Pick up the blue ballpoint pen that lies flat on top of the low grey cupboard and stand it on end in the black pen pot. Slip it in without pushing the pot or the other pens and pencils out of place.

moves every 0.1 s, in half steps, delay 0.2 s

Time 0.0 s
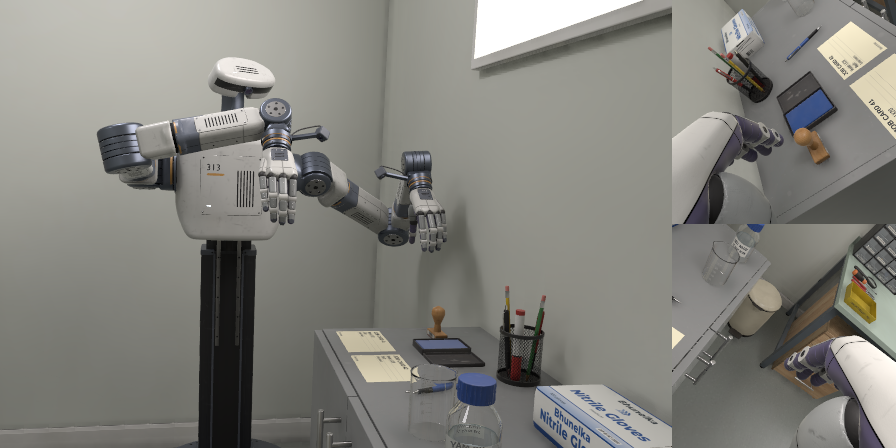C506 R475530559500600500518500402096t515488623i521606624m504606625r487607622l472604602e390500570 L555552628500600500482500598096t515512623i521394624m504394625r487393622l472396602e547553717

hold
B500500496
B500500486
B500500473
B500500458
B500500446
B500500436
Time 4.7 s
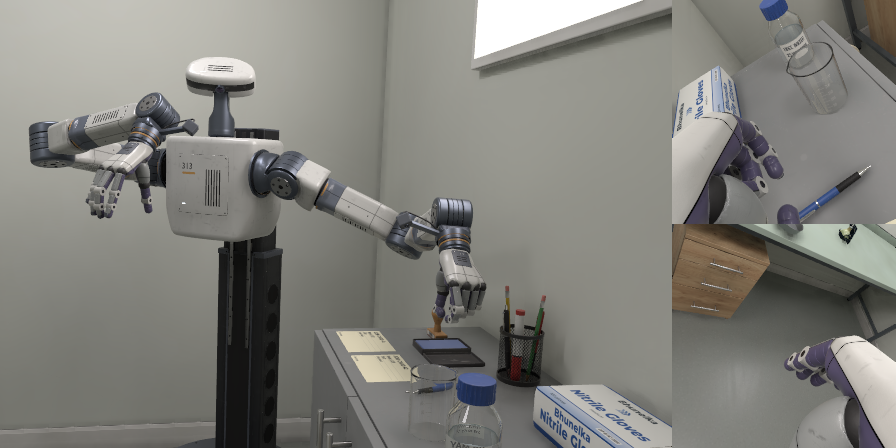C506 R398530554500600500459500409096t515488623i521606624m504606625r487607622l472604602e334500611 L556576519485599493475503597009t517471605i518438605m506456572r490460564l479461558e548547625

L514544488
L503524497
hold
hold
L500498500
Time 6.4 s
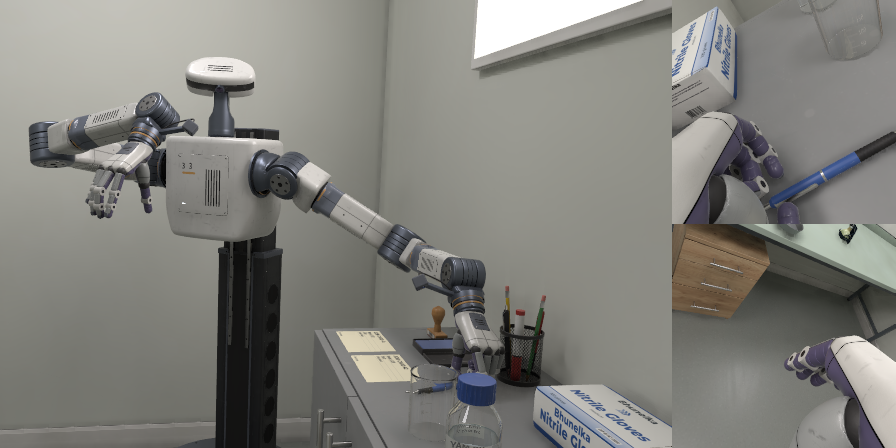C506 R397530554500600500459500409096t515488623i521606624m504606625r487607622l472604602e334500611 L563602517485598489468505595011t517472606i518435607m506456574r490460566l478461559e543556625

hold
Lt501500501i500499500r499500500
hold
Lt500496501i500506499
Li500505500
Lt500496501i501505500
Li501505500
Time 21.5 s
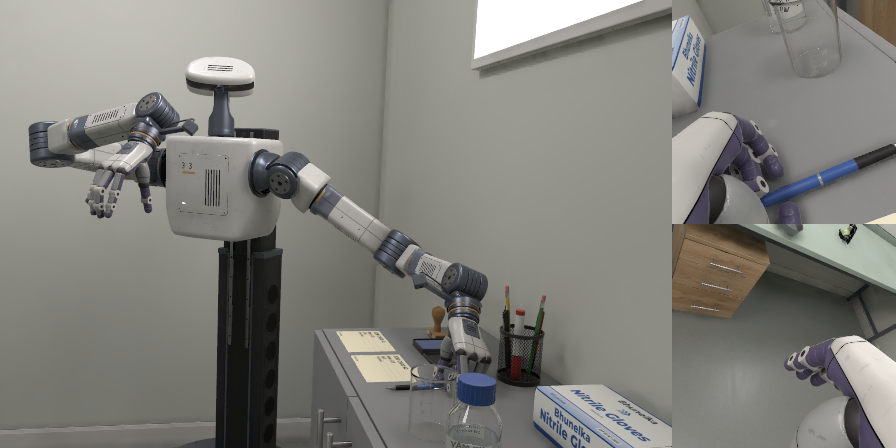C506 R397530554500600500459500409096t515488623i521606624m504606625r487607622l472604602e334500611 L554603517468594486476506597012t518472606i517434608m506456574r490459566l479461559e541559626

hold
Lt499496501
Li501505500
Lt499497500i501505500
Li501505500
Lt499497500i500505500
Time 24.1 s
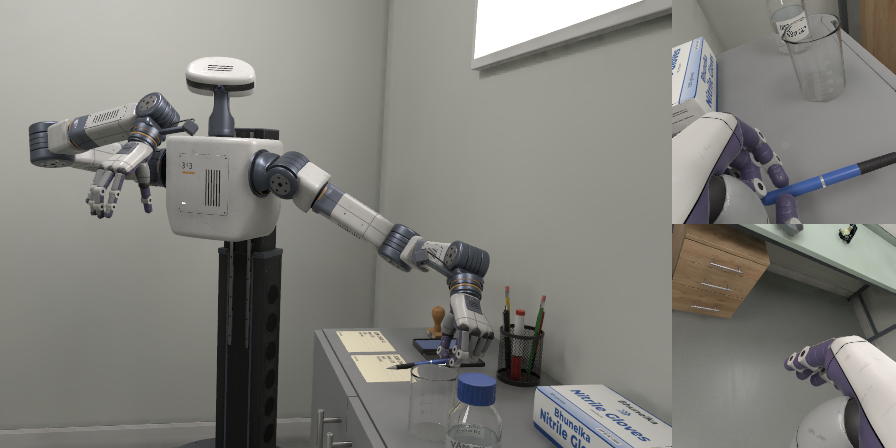C506 R397530554500600500459500409096t515488623i521606624m504606625r487607622l472604602e334500611 L554589517468594486476506597000t518465606i518444609m507456569r490459561l478460555e545553627

Lt500500499
hold
L500500500i500502499m500500501r500500501
hold
L500498500501502498500l501500501
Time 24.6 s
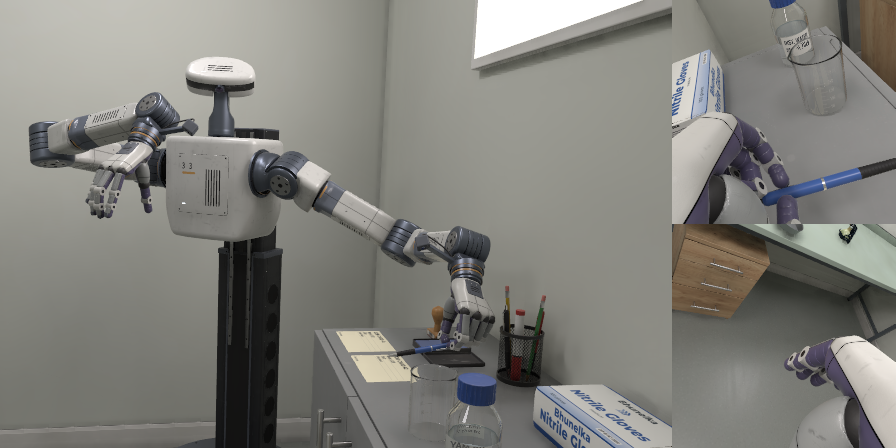C506 R397530554500600500459500409096t515488623i521606624m504606625r487607622l472604602e334500611 L554584517468594486476506597002t518467606i519444608m507457570r490459562l478461556e546552626

L498496499502502490500
L498492499504504480500
L496486498507506468500
L495482496507506462500
L495482496508506460500
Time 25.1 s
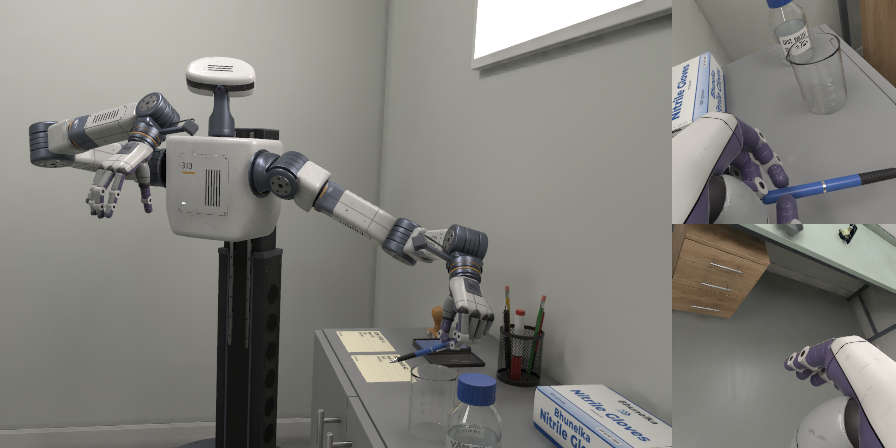C506 R398530553500600500459500409096t515488623i521606624m504606625r487607622l472604602e334500611 L555583517476596488478506597001t518467606i518444608m507457571r490459563l479461557e547549626

L495482496506506459500
L497484497506506459500
L497484497505508461500
L497486497504508460500
L496486494504506458500
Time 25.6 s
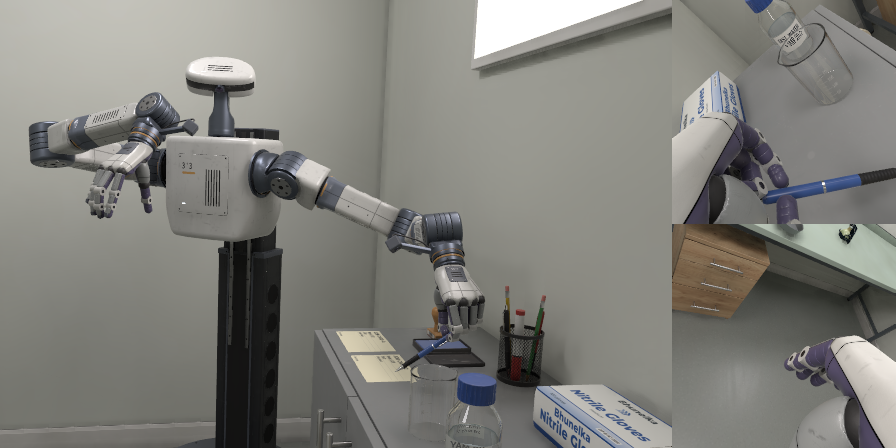C506 R397530554500600500459500409096t515488623i521606624m504606625r487607622l472604602e334500611 L555579516509599495485507599001t518467606i518444608m507457571r490459563l479461557e549543625

L496488494504506458500
L496486494504506460500e507470488
L495490496502508460500
L495490496502506460500
L497490497502506460500
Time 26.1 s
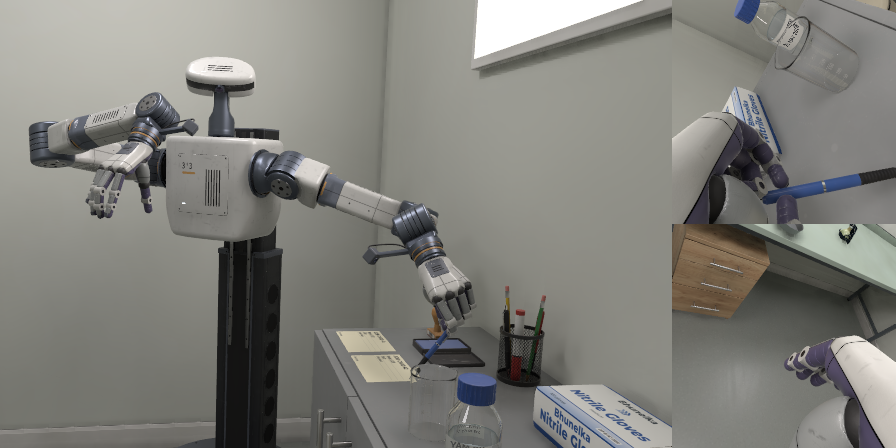C506 R397530553500600500459500409096t515488623i521606624m504606625r487607622l472604602e334500611 L555576515541591496493507600001t518467606i518444608m507457571r490459563l479461557e551537622

L498492495500506459500
L498494495500506459500
L498496495500508459500
L497496497498508458500
L497498497497506460500e500478485
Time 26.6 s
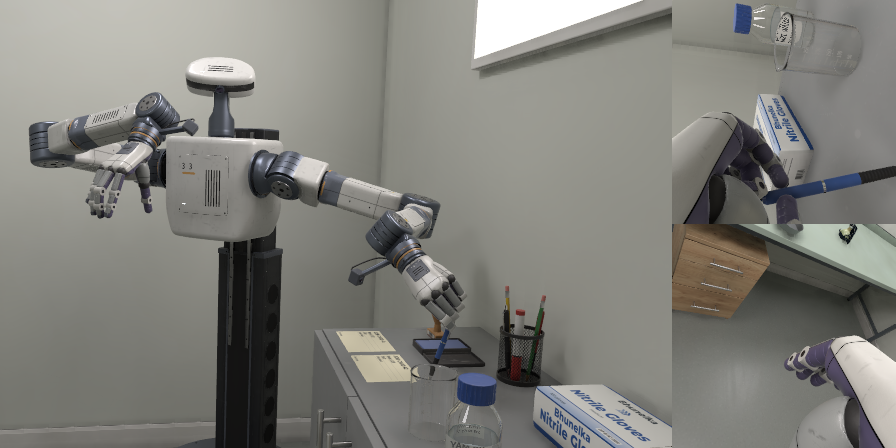C506 R398530554500600500459500409096t515488623i521606624m504606625r487607622l472604602e334500611 L556573514569572494501507600001t518467606i518444608m507457571r490459563l479461557e551532619

L497500497497506460500
L499504497497506460500
L498508499496506462500
L498510499494506463500
L498510499496506468500e495480476
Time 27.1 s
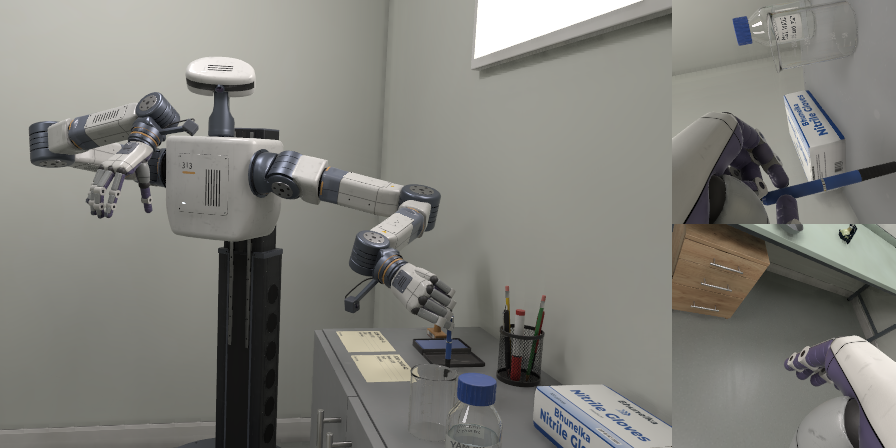C506 R397530554500600500459500409096t515488623i521606624m504606625r487607622l472604602e334500611 L556572513589545488509507599001t518466606i518444608m507457571r490459563l479461557e551527614

L497510501497504475500e493482475
L491508501499502487500
L481506503
L475506503
L472504504
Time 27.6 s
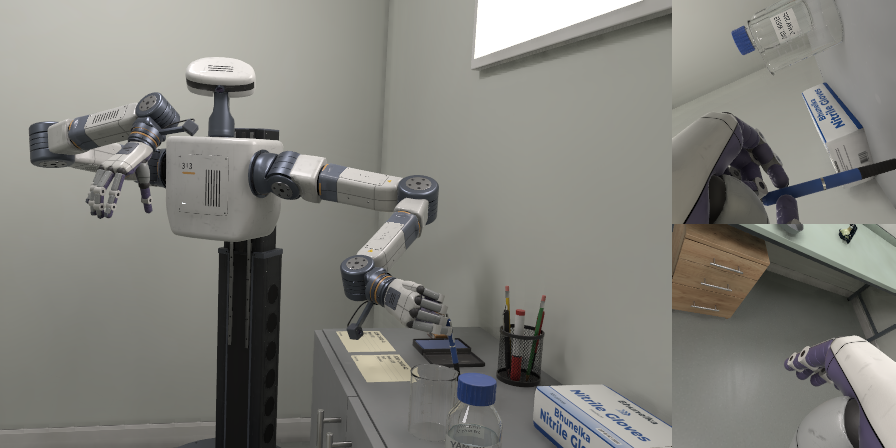C506 R398530553500600500459500409096t515488623i521606624m504606625r487607622l472604602e334500611 L555573513595525484515508599001t518466606i518444608m507457571r490459563l479461557e549522608

L477504503501500507500
L479504504503500514500
L481502503504500526500
L484498502504502532500
L486496503504504536500
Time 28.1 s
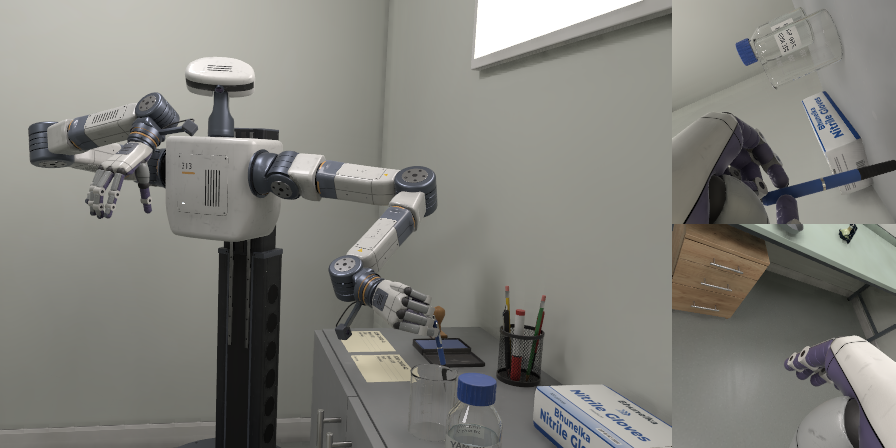C506 R397530553500600500459500409096t515488623i521606624m504606625r487607622l472604602e334500611 L549575514594531484514507599001t518466606i518444608m507457571r490459563l479461557e549521607

L488496504503504534500
L491498501504502521500
hold
L499500497499500502500
L500502500
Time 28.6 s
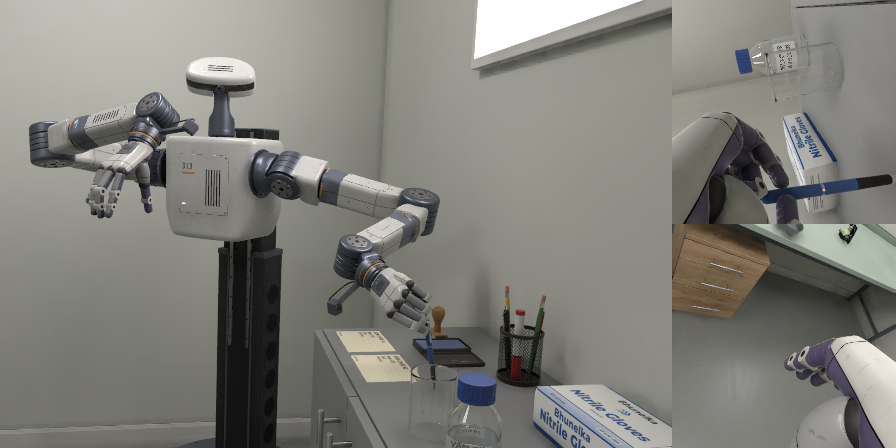C506 R398530554500600500459500409096t515488623i521606624m504606625r487607622l472604602e334500611 L546575514583553484514507599002t518467606i518444609m507457571r490459563l479461557e550531615

hold
hold
L496500500501502507500
L488500502504502512500
L484498502502502516500
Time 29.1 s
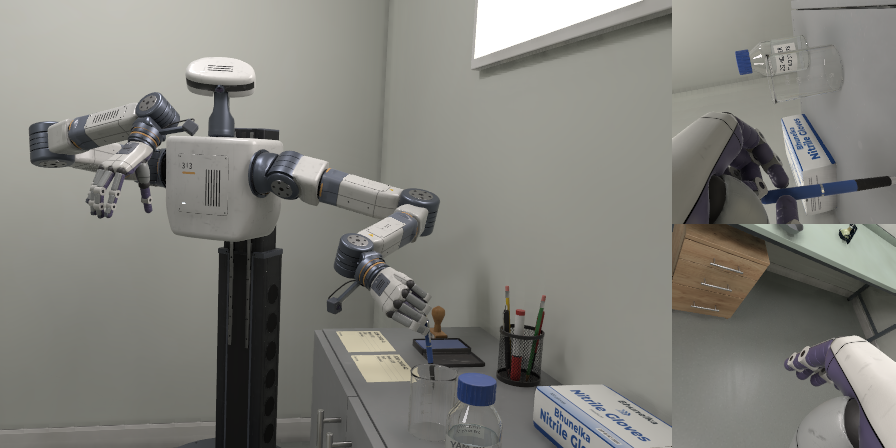C506 R397530554500600500459500409096t515488623i521606624m504606625r487607622l472604602e334500611 L546575514583553484514508599002t518467606i518444609m507457571r490459563l479461557e550532616

L486498503501500513500
L491500501502500512500
L496498500
L503480503500496506500
L510458508497492507500t500499500
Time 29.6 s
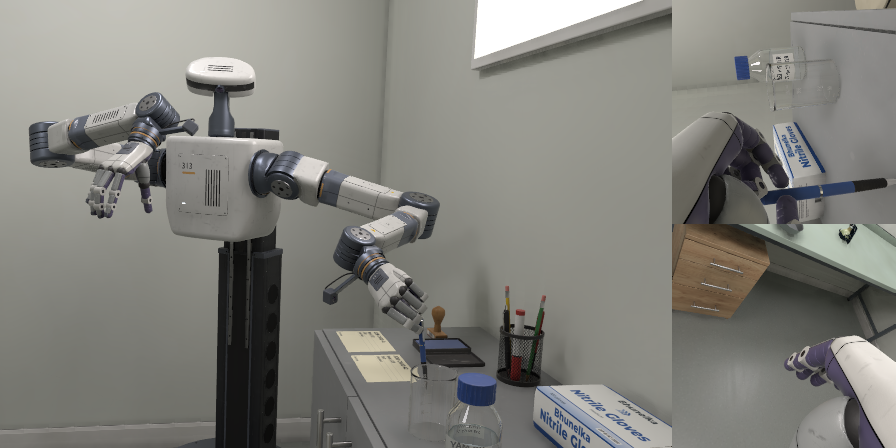C506 R397530554500600500459500409096t515488623i521606624m504606625r487607622l472604602e334500611 L542575515577562484514508599001t518467606i519444608m507457571r490459563l479461557e550533617

L524434516495488511500
L536422524495486511500e502520527
L549414529493484512500i500501500e501520529
L556412532493482512500
L559414535493482512500i500501500
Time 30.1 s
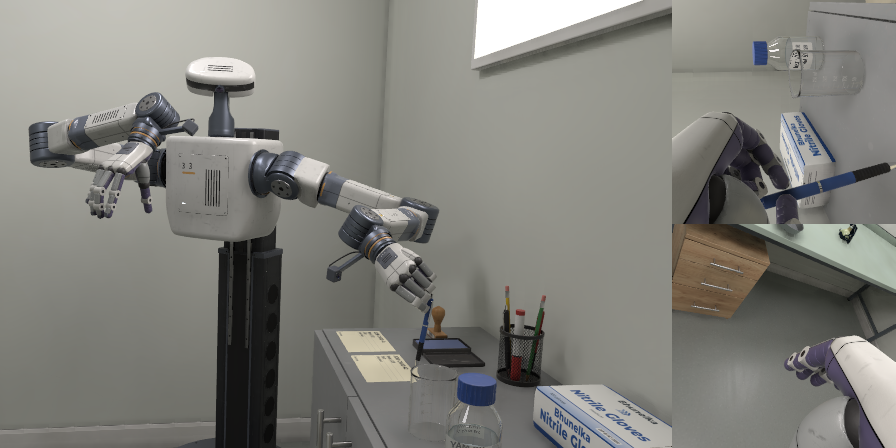C506 R397530554500600500459500409096t515488623i521606624m504606625r487607622l472604602e334500611 L547562518573567488506512599000t518466606i519445608m507457571r490459563l479461557e551538623

L561416536493482512500
L564420538491484511500t499495501i500503500m499500503r500501503l500500502
L569422537492482510500
L571426538492482510500m500500503
L574428540491482511500t500496500e501498503
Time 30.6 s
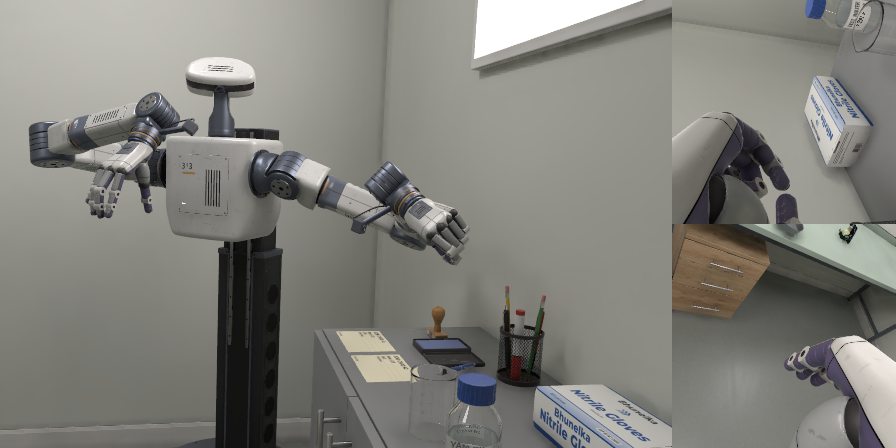C506 R397530554500600500459500409096t515488623i521606624m504606625r487607622l472604602e334500611 L562542527566574493490518598000t517463606i519447608m506457572r490460565l479461558e550543627

L576434542489482511500t500498500
L579440544489480511500t501499499m500499499r500500499
L586450544486478512500i501502499r500500498l500500499
L590466544486478512500m500500498
L583502539485478511500t500499499l500500499
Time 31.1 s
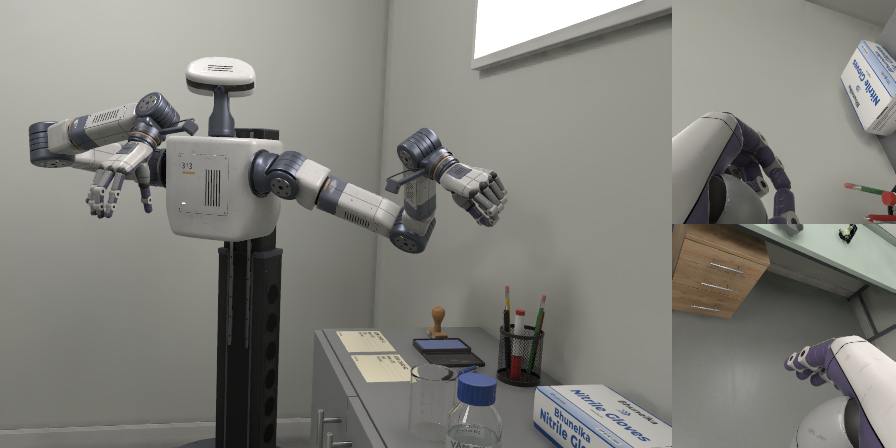C506 R397530554500600500459500409096t515488623i521606624m504606625r487607622l472604602e334500611 L580526538560580496473525593000t517460607i519448608m507456573r490460566l479461559e549543626

L573534533485480509500i500502499l500500499
L548560520491486505500e490536530
L526566506e490532530
L507562499r499499499e491526527
L502548496
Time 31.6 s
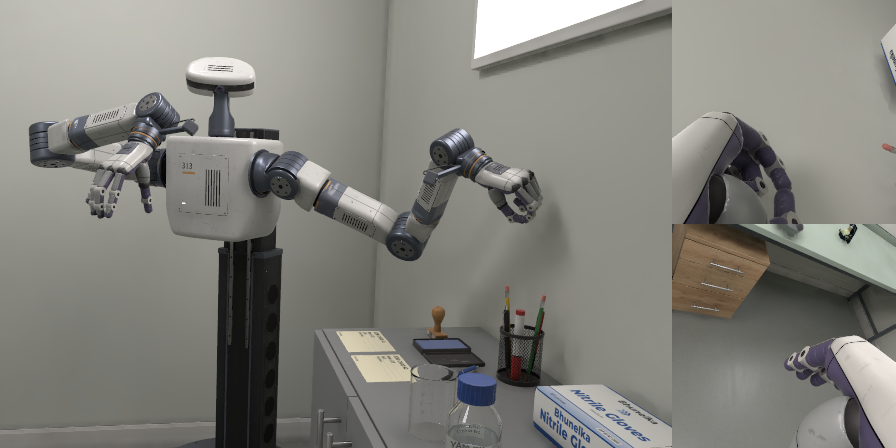C506 R398530554500600500459500409096t515488623i521606624m504606625r487607622l472604602e334500611 L596531545554584496458531585000t517461606i519449608m507457572r491460564l479461558e547550631

L499528497
hold
hold
hold
L471510497496498509500
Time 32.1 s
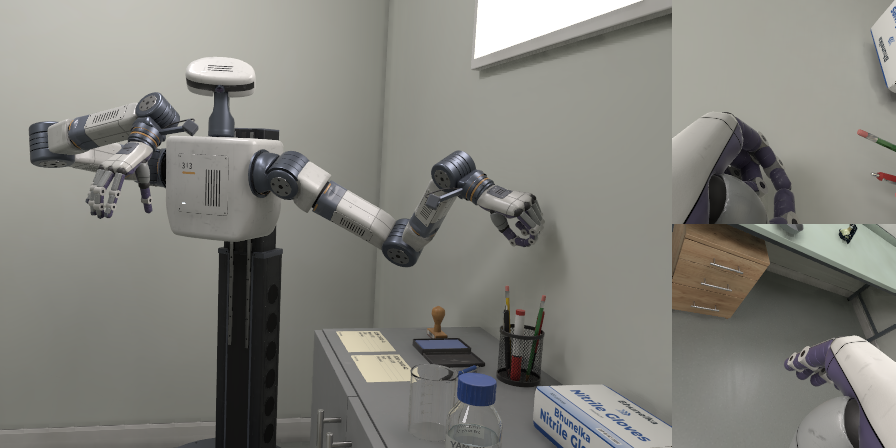C506 R398530554500600500459500409096t515488623i521606624m504606625r487607622l472604602e334500611 L597539545554584496457531585000t517461606i519449608m507457572r490459563l478461558e546553633

L443522491495494517500t500502500i499497500r500500501
L420540484495492528500t500507500i499490500m500500501r500500502l501500501
L416552478492492534500t500511501i498486500m500500502l500500502
L417564476490490539500r500500502
L424568475490490539500l500500501e480528490
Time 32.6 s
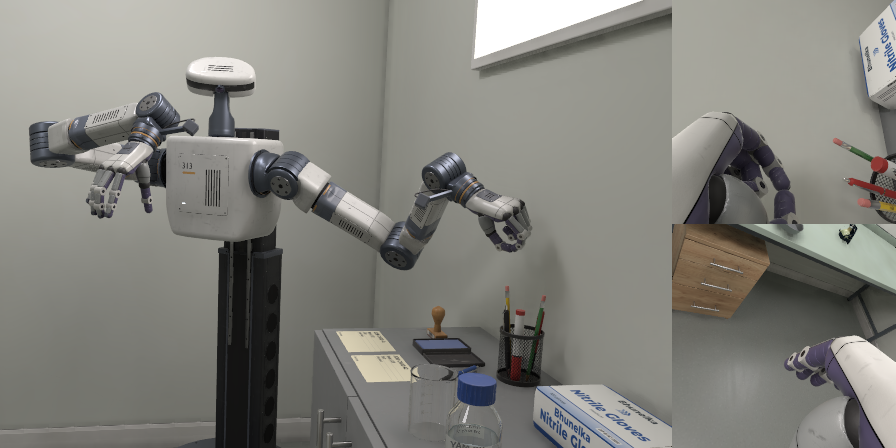C506 R397530554500600500459500409096t515488623i521606624m504606625r487607622l472604602e334500611 L585545543543590495451528582000t517465606i519443608m507457572r490459565l479461558e544556631

L432574471490490539500t500502499e479530493
L437574469486490538500
L444578468485490537500
L448582468485490537500
L456588466485490537500
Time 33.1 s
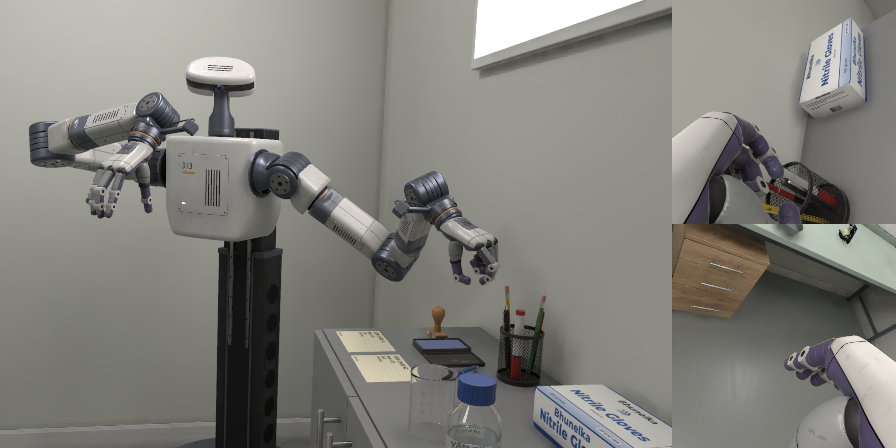C506 R398530554500600500459500409096t515488623i521606624m504606625r487607622l472604602e334500611 L567562536514598488436518575012t517472606i517434608m507457574r490459566l478461560e538565629

L461596469483490536500
L471602471482490534500
L480606476483492530500
L493596486488494519500e461536516
L504584495
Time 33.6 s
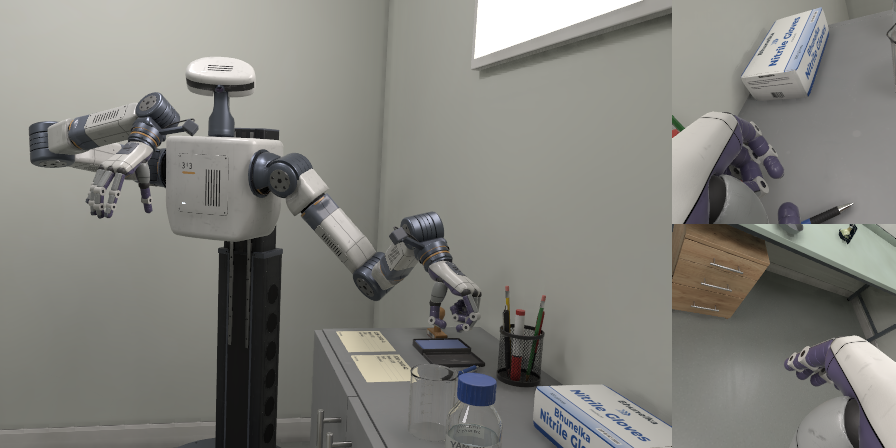C506 R397530554500600500459500409096t515488623i521606624m504606625r487607622l472604602e334500611 L557584527487596475427508568012t517472606i517434608m507457574r490459566l478461560e525578629

L510564502
L509548504
L507534503
L506524502
L503514503
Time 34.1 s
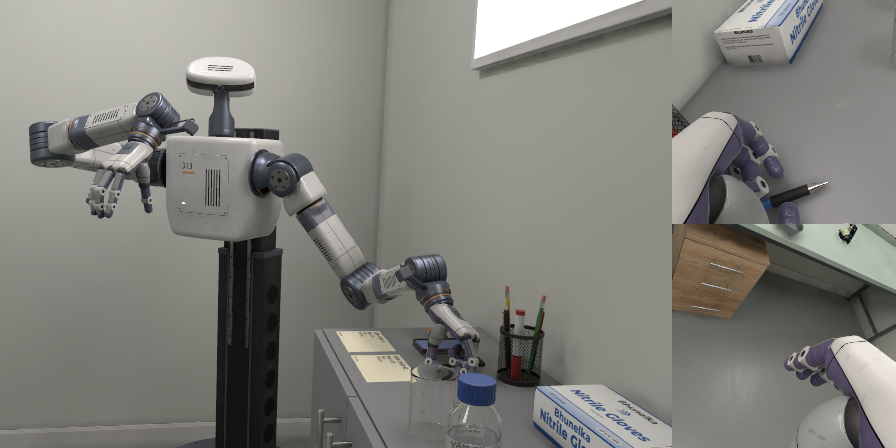C506 R398530554500600500459500409096t515488623i521606624m504606625r487607622l472604602e334500611 L557601526482594470425506566012t517472606i517434608m507457574r490459566l478461560e521582632

L501508503
hold
Lt499501502
hold
Lt499496501i501505500
hold
Li501505500
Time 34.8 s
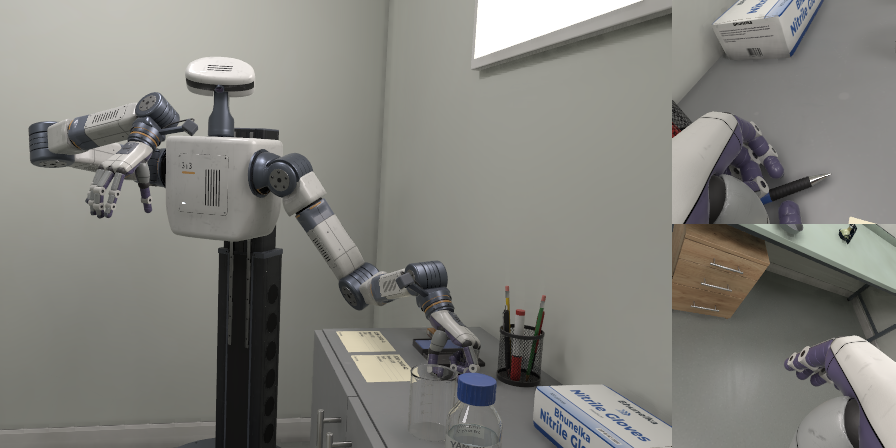C506 R397530554500600500459500409096t515488623i521606624m504606625r487607622l472604602e334500611 L558603527482594470425506566010t519471606i518435608m507457574r490459566l478461560e521582633

Lt499497501i500505500
Lt499498501i500505500
Lt499502501i500505500
Lt499504501i501505500
Li501505500
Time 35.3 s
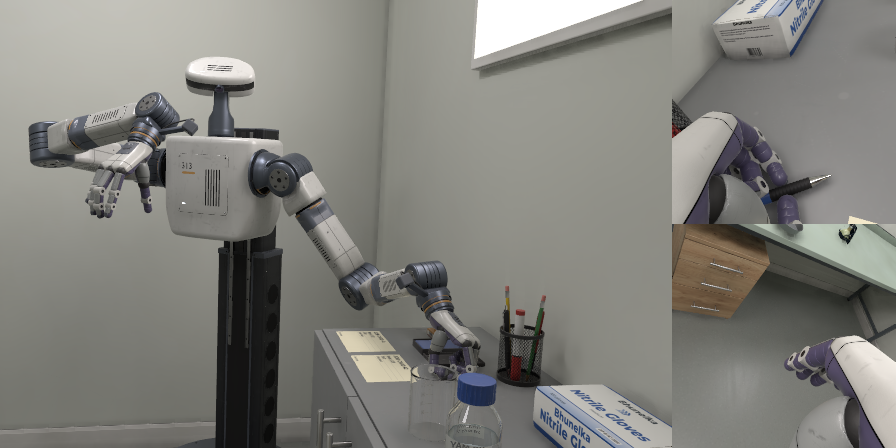C506 R397530554500600500459500409096t515488623i521606624m504606625r487607622l472604602e334500611 L557603527482594470425506566002t518467606i518443608m507457574r490459566l478461560e521582633

Lt499500500i500501499
Lt499497500i500502498m500500499r500500499l501500499
Lt500494498i501504496m500500497r500500497l501500497
Lt500494498
Lt499494498i501507497m500500497r500500497
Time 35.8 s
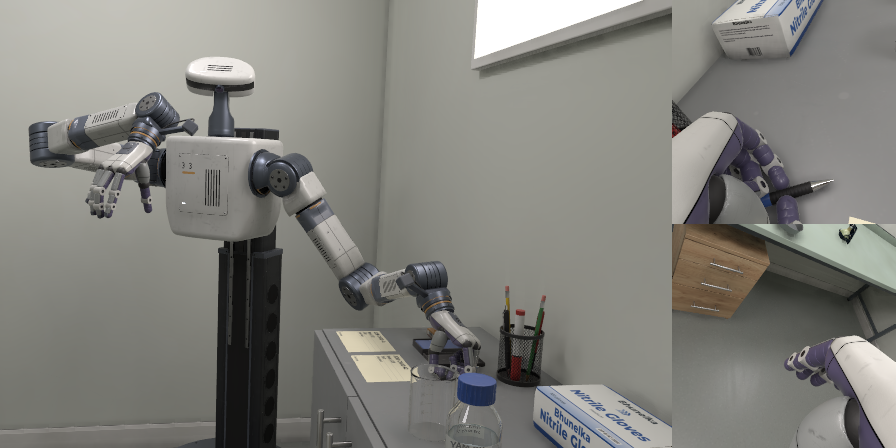C506 R397530554500600500459500409096t515488623i521606624m504606625r487607622l472604602e334500611 L557603527482594470425506566000t519466605i519446607m507457573r490459565l479461559e521582633

L501502498t499495498m500500497r500500497l501500498
L498500495m500500497l501500498
L494498489m500500497r500500497l500500498
L483496473500502500500m500500497l500500498
L473496456500504500500i501505497m500500497r500499497l500500498
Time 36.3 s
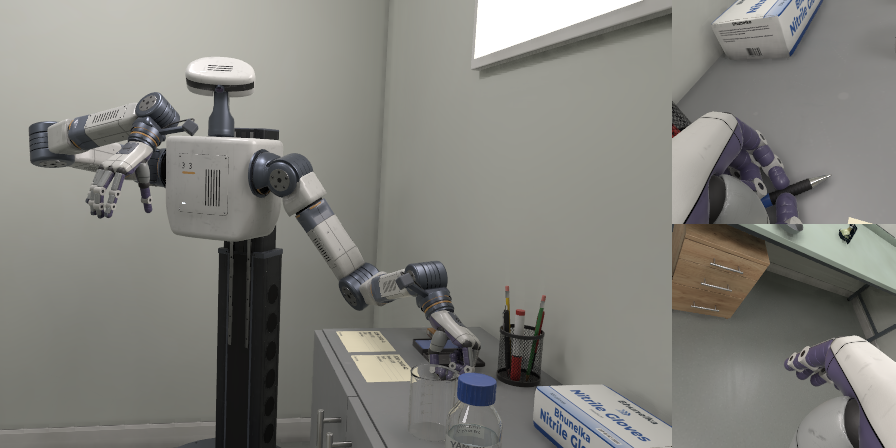C506 R398530554500600500459500409096t515488623i521606624m504606625r487607622l472604602e334500611 L557603526482594470425506566000t518465606i519447608m507457568r490460561l479461555e521582632

L463496439500506500500t500498499i501503498m500500497l500499498
L459498431m500499498
L457498432500504500500m500499500r500499499
L462500441500504500500r500499500
L473500456l500500501
